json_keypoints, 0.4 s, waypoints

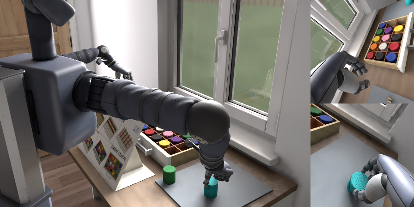R 340 -460 71, 8 24 -97, 96 -29 1, 29, tips 15 16 124, 15 76 125, 6 44 69, -10 40 61, -21 40 55. L 654 158 243, 3 -9 -100, -31 95 -9, 16, tips 15 -31 125, 24 -62 125, 7 -63 125, -10 -40 66, -21 -39 60. Camera -529 -745 753, 79 48 -38, 51 -86 -2
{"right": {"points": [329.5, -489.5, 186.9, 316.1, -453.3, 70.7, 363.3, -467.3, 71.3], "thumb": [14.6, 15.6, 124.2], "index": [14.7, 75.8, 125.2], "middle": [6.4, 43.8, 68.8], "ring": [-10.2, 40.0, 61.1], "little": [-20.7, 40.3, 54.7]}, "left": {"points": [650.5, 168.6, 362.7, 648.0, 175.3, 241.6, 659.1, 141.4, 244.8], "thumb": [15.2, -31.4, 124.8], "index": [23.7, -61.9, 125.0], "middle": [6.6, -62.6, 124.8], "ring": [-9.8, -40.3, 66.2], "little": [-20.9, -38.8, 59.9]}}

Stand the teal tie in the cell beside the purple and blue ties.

{"right": {"points": [328.8, -489.2, 200.8, 322.4, -455.0, 84.6, 355.6, -464.9, 85.1], "thumb": [15.2, 27.4, 122.3], "index": [15.9, 64.5, 123.2], "middle": [6.4, 43.8, 64.9], "ring": [-10.1, 41.0, 57.4], "little": [-20.8, 40.3, 52.1]}, "left": {"points": [650.6, 168.6, 362.7, 648.1, 175.2, 241.6, 659.1, 141.4, 244.8], "thumb": [15.2, -31.5, 124.8], "index": [23.7, -61.8, 125.0], "middle": [6.6, -63.5, 125.4], "ring": [-9.9, -40.3, 66.2], "little": [-20.7, -38.7, 59.9]}}
